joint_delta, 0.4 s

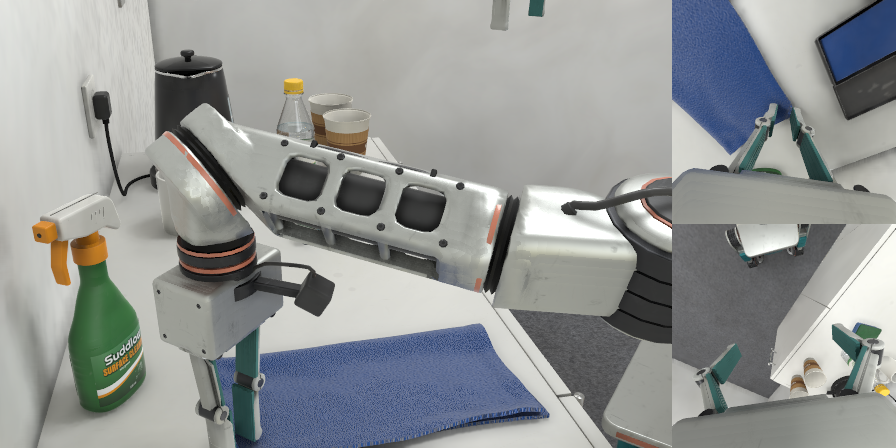R joints 132 7 -99 80 -90 113 -146, 495 9 294, 0 0 -100, 0 100 0, 144. L joints 35 79 -18 70 119 -122 28, 445 766 31, 0 -1 -100, -5 100 -1, 24. Torso joints 244. Camera 71 1131 485, 52 -74 -42, -82 -57 -1

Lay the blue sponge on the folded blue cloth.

R500499500499500500500500 L530486499462487477481508
